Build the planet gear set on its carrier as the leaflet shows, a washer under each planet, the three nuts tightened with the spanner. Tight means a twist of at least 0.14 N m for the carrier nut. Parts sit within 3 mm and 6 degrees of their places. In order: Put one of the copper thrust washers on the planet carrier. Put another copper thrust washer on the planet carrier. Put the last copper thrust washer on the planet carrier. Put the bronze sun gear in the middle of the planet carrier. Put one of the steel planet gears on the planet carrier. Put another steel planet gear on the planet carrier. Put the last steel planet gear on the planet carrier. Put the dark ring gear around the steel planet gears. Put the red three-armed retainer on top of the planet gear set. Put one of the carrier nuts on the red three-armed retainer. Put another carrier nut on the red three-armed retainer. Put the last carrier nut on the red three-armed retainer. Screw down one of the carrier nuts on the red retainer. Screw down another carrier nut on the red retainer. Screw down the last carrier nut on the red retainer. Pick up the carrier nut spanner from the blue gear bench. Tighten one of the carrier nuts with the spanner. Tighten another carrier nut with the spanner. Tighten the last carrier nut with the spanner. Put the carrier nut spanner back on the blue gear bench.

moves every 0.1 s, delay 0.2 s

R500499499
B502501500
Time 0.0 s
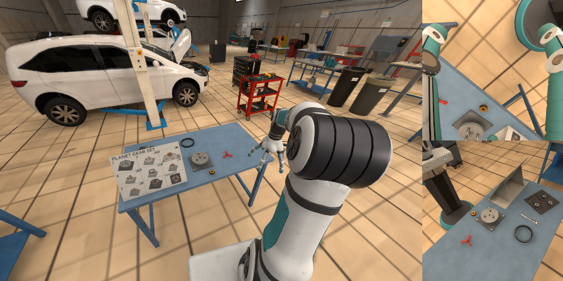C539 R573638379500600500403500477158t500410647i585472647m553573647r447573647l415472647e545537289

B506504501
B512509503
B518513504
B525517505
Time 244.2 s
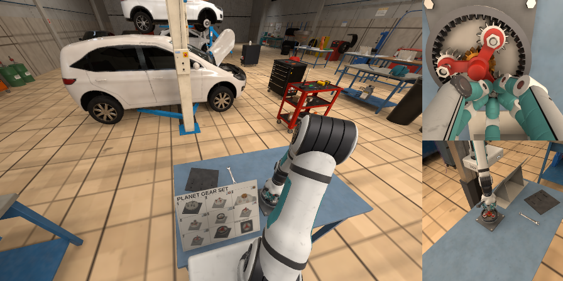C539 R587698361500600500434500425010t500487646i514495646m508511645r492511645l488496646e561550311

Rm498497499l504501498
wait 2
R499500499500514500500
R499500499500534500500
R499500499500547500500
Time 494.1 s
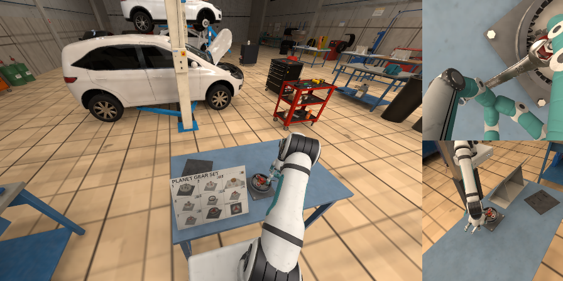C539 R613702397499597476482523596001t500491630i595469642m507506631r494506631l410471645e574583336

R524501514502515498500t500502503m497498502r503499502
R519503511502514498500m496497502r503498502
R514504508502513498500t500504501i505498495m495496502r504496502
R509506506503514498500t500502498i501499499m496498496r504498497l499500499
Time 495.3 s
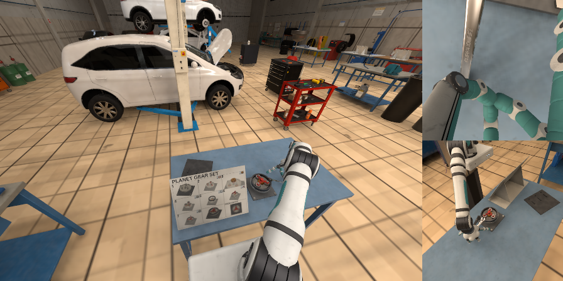C539 R629712408493599488551514585000t500494633i603467638m506505635r494504635l397466637e584602339

R501508501502512498500i496501502l506502504
R500504500i499501501l507502504
R499500499501502500500i499501501l507502504
Ri498501501l505502503
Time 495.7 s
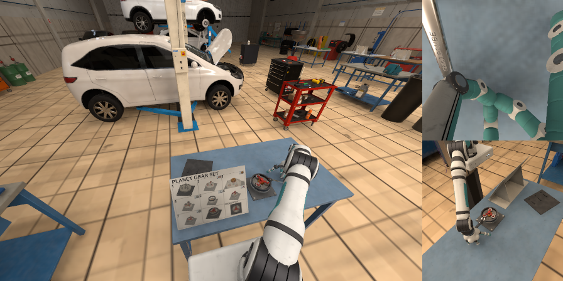C539 R629717409493599492568511573000t500494633i597468642m506505635r494504635l405469642e585605339

Ri501499499
R499497498500499500500i503499498l501501500
R497490497503494503500t500503497i507498495m495497496r504498496l495498497
R495483496505488506500t500501499i509497493m497499497r503500498l484495490
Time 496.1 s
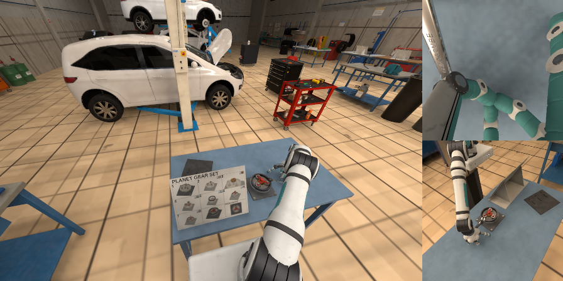C539 R629717409493599493568510572000t500494633i597468642m506505635r494504635l410471645e585605339

R495478495506485507500t500496500i508497494m500504498r500504498l483494489
R494478495506485507500t500499500i509497492m498501498r502502498l487496491
R492481493507485508500t500496500i507498494m500503498r500504499l490497492
R490484491507485508500t500499500m499501499r501501500l493498494
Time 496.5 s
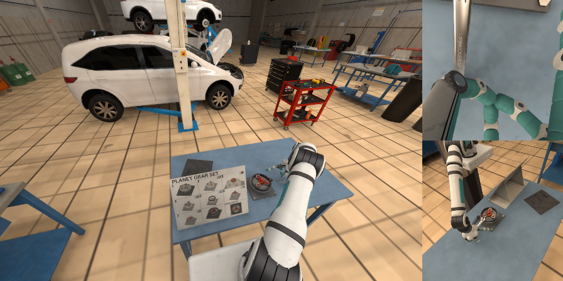C539 R628710408485599498553510584002t500492633i607465634m507507634r493506634l396466636e586599337

R489488490506485508500t500496500m501504499r499504500
R489492489506484508500t500499500i502499498m499501499r500501499
R488496487507484508500t500496500m501503499r498504499
R486498485507485508500t500499500m500501500r500501500
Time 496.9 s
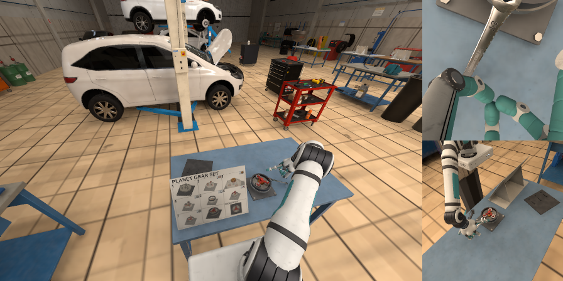C539 R623704405474596503531506595007t500488633i612464630m508509633r493509633l388464630e587592333

R485499484506485508500t500496500m502503500r498504500
R486499484506485507500t500499500m501501500r499501500
R489500487505488506500t500496500m503504500r497504500
R491501490504491505500t500493500m504506500r496505500
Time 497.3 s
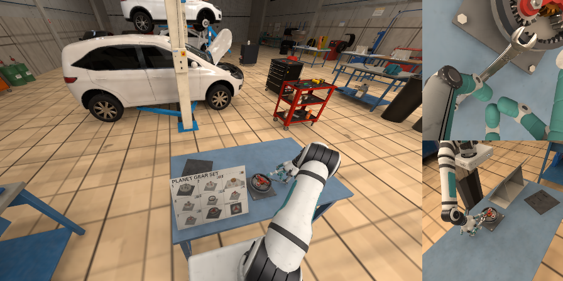C539 R617704399462592505508498600013t500485633i613463629m508511633r492512633l387463629e588589330

R495500494502495503500
Rr498503500
hold
hold
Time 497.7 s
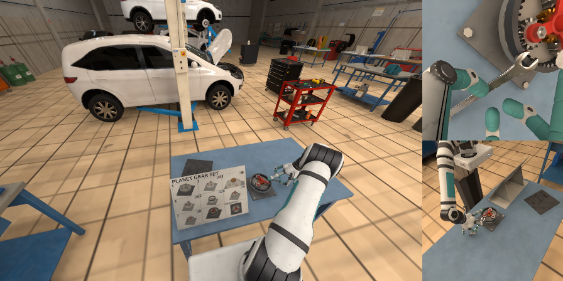C539 R614704396456590505497493600025t500479633i613463629m512517633r488516632l387463629e589588329

R498504499497497499500t500501500m500499500
R496509500494494499500t500502500m499498500r501499500
R495511500494494499500t500502499m499498499r501499499l501500501
R496509499495495499500t500501500m499499500r501499500l499500500
R496507498497497500500
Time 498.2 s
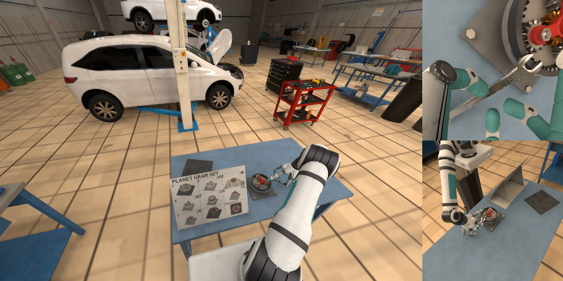C539 R613706396456590498492498600026t500479633i613463629m512517633r488517632l387463629e589591331

R496505498
R497502498
hold
R499500499l499499499
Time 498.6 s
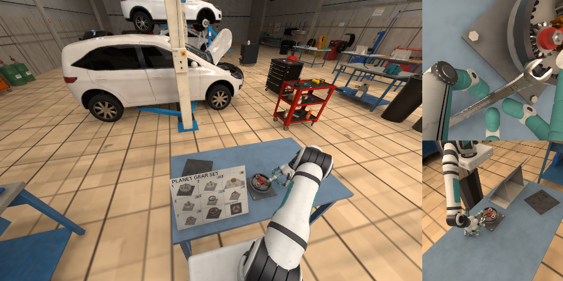C539 R612710396457590492487503599023t500480633i613463629m512516633r488516632l387463629e588595333

Rt500502500m499499500r501499500l500499500
Rt500505500m497496500r503496500
Rt500505500m497496500
Rt500505500m497496500r503496500l500501500
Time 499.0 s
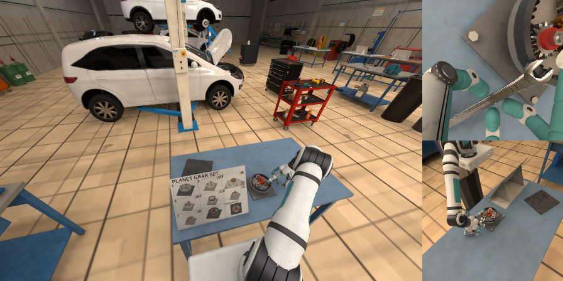C539 R612710396457590492487503599023t500481633i613463629m511516633r489516632l387463629e588595334

Rt500505500m497496500r503496500
Rt500500499m500500499r503496500
Rt500502498m499498498r500499499l501500501
Rt500504496i498501502m498496496r501498496l504501504
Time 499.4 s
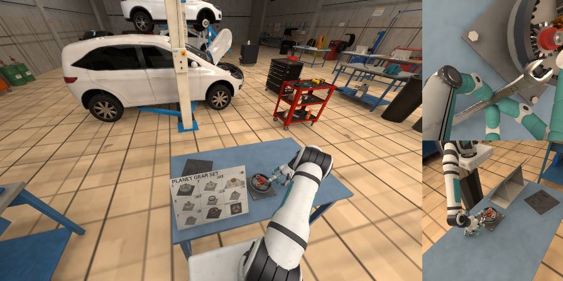C539 R612710396457590492487503599012t500486634i613463629m508512634r492511634l387463629e588595334

Rt500507496i494502505m497495497r502497496l506502505
Rt500505497i493502506m499497498r501497498l506502505
Rt500503498i494502505m500498499r500498499l506502505
Ri495502504m500497499l506502505
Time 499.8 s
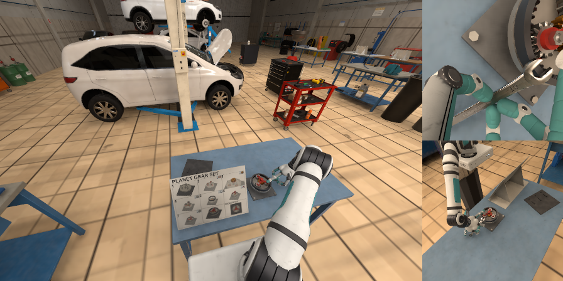C539 R612710396458590492487503599011t500487632i608465634m507512632r493511632l390464631e588595334

hold
R499497499
R499493498i498500501l506502505
R500490498r500497498l506502505
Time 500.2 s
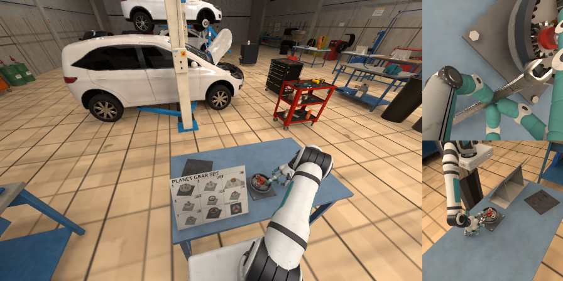C539 R612710396458590492488503599011t500487632i603467637m508512632r493511632l391464633e588595334

R501489499i498500501l505502504
R501491499i498501501l503501502
R501492499
hold
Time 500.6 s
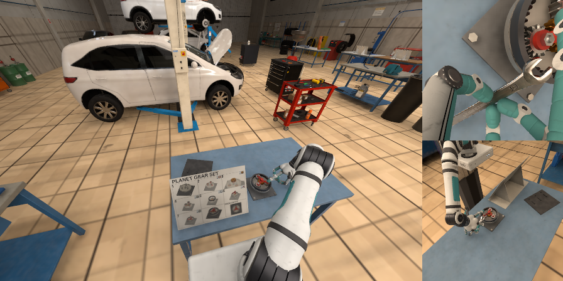C539 R612706396457590492488503599011t500487632i601467639m507511632r492511632l398467638e588593333

Rl501501501
hold
hold
R497493510499505498500
R494488521498510497500
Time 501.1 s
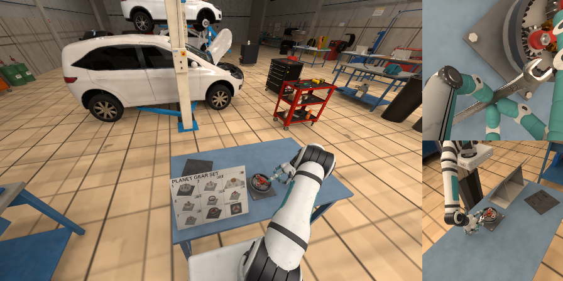C539 R613705396457590492488503599011t500487632i599468639m507511632r492511632l400468639e588593332

R492485527498513496500l499500499
R493485528497515496500
R491484530497516495500
R488486530497516495500t500502499l501500500
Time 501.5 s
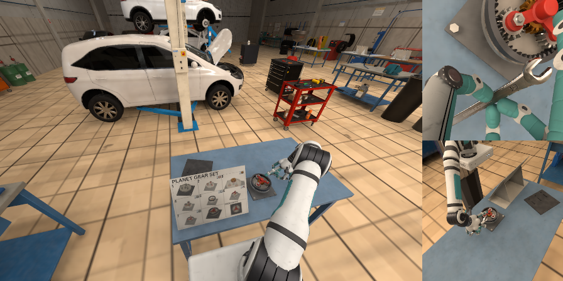C539 R611701405460592496503506600011t500487632i599468639m507511632r492511632l400468639e584593335

R483487530498516495500
R479491527497516495500
R473493524497516495500
R466496520497516496500t500504498m500497499r501497498
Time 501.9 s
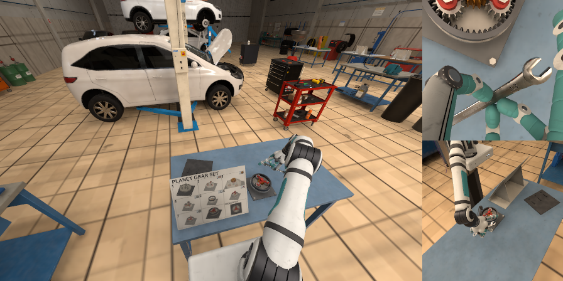C539 R606696417466594499525510596011t500487633i599468639m507511632r492511632l401468639e580593338

R460498517498517495500
R456500515497517495500
R454499515497516495500
R454500516497516496500t500505496i498501501r501496497l501500501
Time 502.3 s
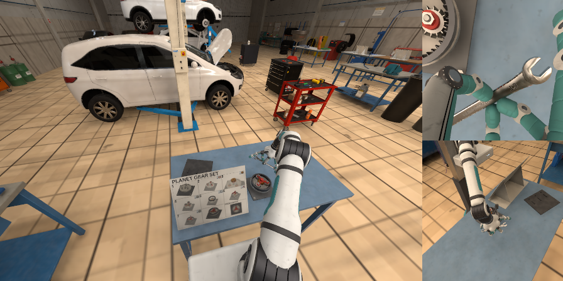C539 R592695427473596502549512586010t500487633i599468639m507511632r492511632l401468639e571590341

R455502515497516496500i496501502m500496498l503501502
R456505513497516495500t500506495i495502503m499496498r502495497l505501503
R457507512497516495500i495501503l506502504
R457510511498515496500t500505496i496501503m500497499r501496498l505502503
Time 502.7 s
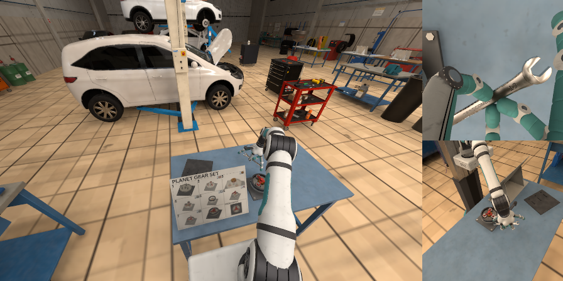C539 R570696435481598503572511569010t500487633i597469641m508511632r492511632l402468641e557588345

R458513510498514496500i500500501r500497498l501500500
R459516508497514496500i503499498l497499498
R459520507497514496500i504499497l495498497
R460522505498514496500
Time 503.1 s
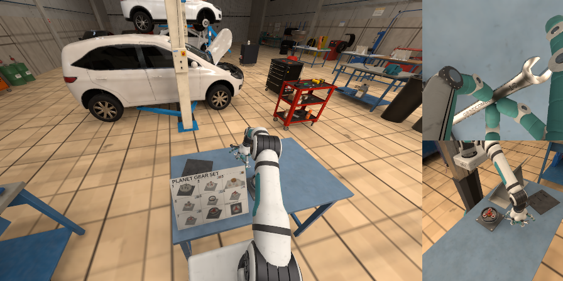C539 R554701440488599502585509552010t500487633i594469643m507510632r492510632l407470644e549591348

R462522503498513496500i503499498l497499498
R465519502498512497500
R474515502499508498500
R485512502500504499500
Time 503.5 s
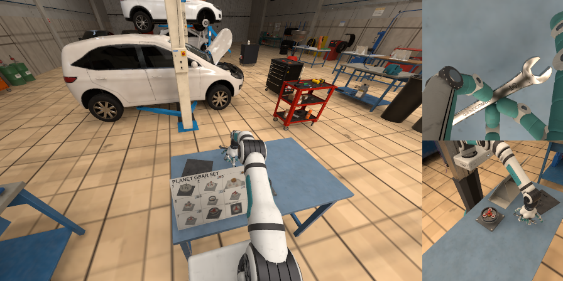C539 R535712443495600499595505531010t500487633i598468640m507510632r492510632l402468640e537603352

R492511501500502500500
R493510500
R494509500i501500499m501498500l499500500
R496508501t500504497i501500500r500498499
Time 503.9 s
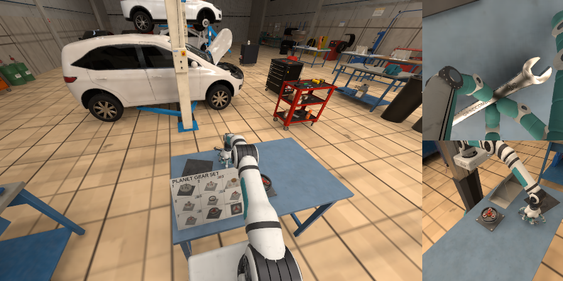C539 R529717444497600499597503525010t500487633i598468640m507510632r492510632l402468640e534607353

Rt500501499m500499500r500499500
R500501499t500499500i499500501m500501500r500501500l501500500
Ri499500501l502500501
Rt500499500i498501501m501501500r499501500
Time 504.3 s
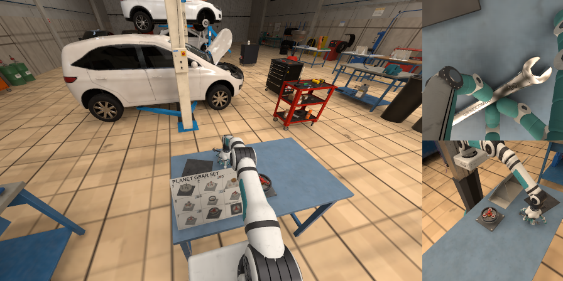C539 R527720444496600499597504525010t500486634i600468639m508511632r492511632l399468639e533611354

Rt500498500m501501500r499501500
R501501498t500496500m502503500r498503500
Rt500493500i503499498m504505500r496505500l498499499
Rt500494499i505498496m504505500r496505500l494497496
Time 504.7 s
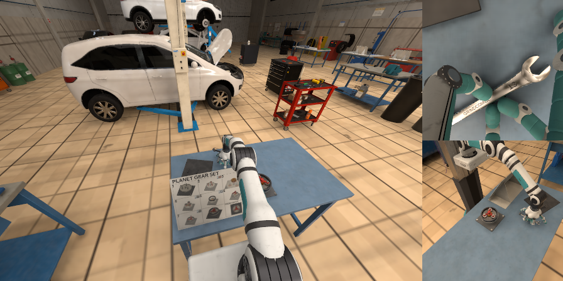C539 R527720445496600499597504525013t500485633i600468639m508512633r492512632l399468639e533611354

Rt500497499i506497495l490496492
Ri507497494l491497492
Ri509497492l495499496
Ri507498495l496499496
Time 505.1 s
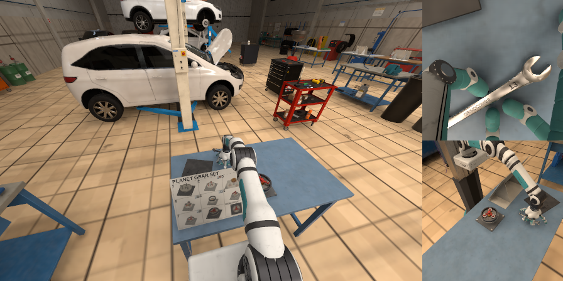C539 R527721444496600499597504525026t500478633i605466635m512517632r488517632l392465634e534611354

Ri503499498l497499497
hold
hold
hold
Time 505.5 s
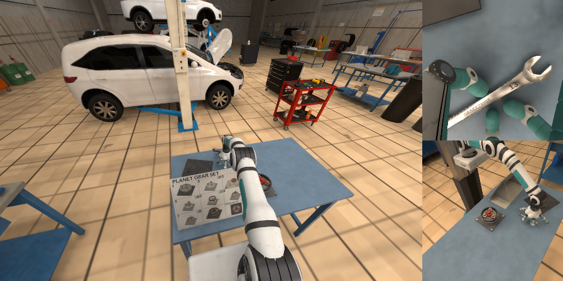C539 R527721444497600499597504525027t500478632i613463628m513517633r487517632l388464630e533611354

hold
R501499499
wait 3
R501489499t500499500m501501500r499501500
R501478498t500498500m501502500r499502500
R502472497t500496500m503504500r498504500
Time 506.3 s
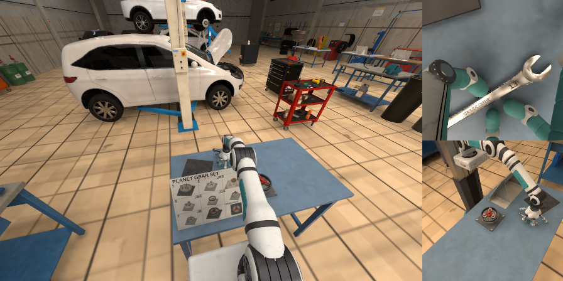C539 R527720444497600499597504525027t500478632i612463629m513517633r487517632l387463629e534611354

R502472495t500499500m501501500r499501500
R502473494t500496500m502503500r497503500
R502474494t500498500m501501500r499501500
R503474494t500495500m503504500r497504500
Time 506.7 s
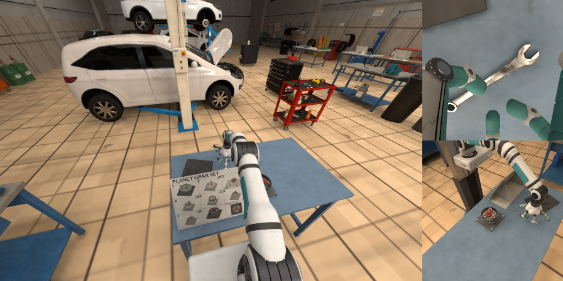C539 R527709443497600499597504525033t500475633i612463629m515520633r486520632l387463629e534602352

R504474494t500499500m501501500r499501500
R504475492t500496500m503503500r498504500
R503476491t500499500m501501500r499501500
R503476491t500496501m503504501r497504501
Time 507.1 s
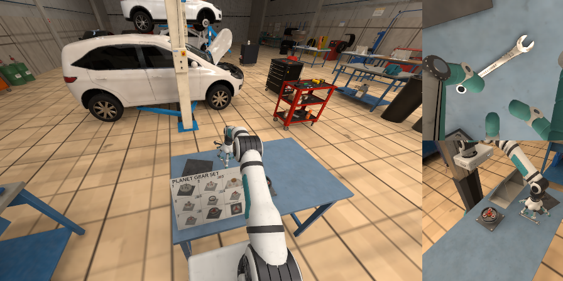C539 R529698441497600499597504525040t500471633i612463629m517523633r483523632l387463629e534592349

R503476492m502503501r498502501
R503480494t500494505m503505505r497505505
R502486496t500494507m504507508r495506508
R501493497t500490511m506508511r495507510
